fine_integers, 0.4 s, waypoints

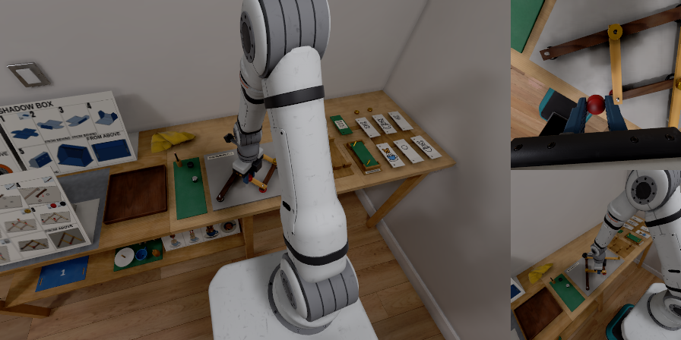R 467 39 122, 0 1 -100, 64 -76 -1, 26. Base. Head -14 53. Camera -4 132 803, 58 -14 -80, -24 -97 0
46709,3948,12198,-29446,-10760,-34,2619,0,0,0,-2433,9252

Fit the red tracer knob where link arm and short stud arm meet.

46733,-1381,11405,-29443,-10853,4,2044,-4,0,1,-2425,9251
